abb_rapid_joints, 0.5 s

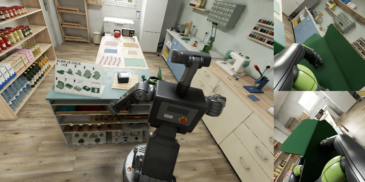R joints 64 37 -100 123 139 46 12, 417 76 1034, 12 99 -1, 99 -12 0, 96, tips 15 -12 123, 21 106 124, 4 106 125, -13 107 122, -28 104 102. L joints 3 37 -17 122 56 -18 73, 469 103 1033, 26 -97 0, -97 -26 0, 61, tips 15 5 125, 21 -71 126, 4 -71 126, -17 -142 101, -37 -122 87. Torso joints 441. Base. Camera -583 192 1701, 77 7 -63, 19 -97 12
T_ROB_R: MoveAbsJ [63.6,36.7,-100.3,123.2,138.9,45.8,12.2], vmax, fine, tool0;
T_ROB_R: g_MoveTo 96.0;
T_ROB_R: Set_thumb [15.1,-12.2,122.7];
T_ROB_R: Set_index [20.7,105.6,124.2];
T_ROB_R: Set_middle [4.2,106.3,124.6];
T_ROB_R: Set_ring [-12.6,106.8,121.5];
T_ROB_R: Set_little [-28.4,104.1,102.4];
T_ROB_L: MoveAbsJ [2.7,37.2,-16.8,121.6,56.1,-18.4,73.3], vmax, fine, tool0;
T_ROB_L: g_MoveTo 61.1;
T_ROB_L: Set_thumb [15.4,5.0,124.7];
T_ROB_L: Set_index [21.2,-71.2,125.6];
T_ROB_L: Set_middle [4.1,-71.0,125.6];
T_ROB_L: Set_ring [-17.2,-141.8,100.6];
T_ROB_L: Set_little [-37.0,-121.8,87.0];
Set_torso [440.5];
Set_base [0.0,0.0,0.0];

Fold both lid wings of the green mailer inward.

T_ROB_R: MoveAbsJ [63.2,35.5,-100.2,123.3,139.9,48.2,10.9], vmax, fine, tool0;
T_ROB_R: Set_thumb [15.2,-12.2,123.3];
T_ROB_R: Set_index [21.8,105.7,124.2];
T_ROB_R: Set_middle [3.3,105.7,125.7];
T_ROB_R: Set_ring [-12.6,106.0,121.4];
T_ROB_R: Set_little [-28.8,103.7,102.8];
T_ROB_L: MoveAbsJ [2.4,36.1,-16.3,121.8,54.9,-19.1,73.6], vmax, fine, tool0;
T_ROB_L: g_MoveTo 55.6;
T_ROB_L: Set_thumb [17.5,0.0,126.0];
T_ROB_L: Set_index [21.2,-71.1,125.7];
T_ROB_L: Set_middle [4.1,-70.9,125.7];
T_ROB_L: Set_ring [-17.4,-141.2,101.3];
T_ROB_L: Set_little [-36.8,-121.3,87.0];
Set_base [-0.2,0.0,0.0];
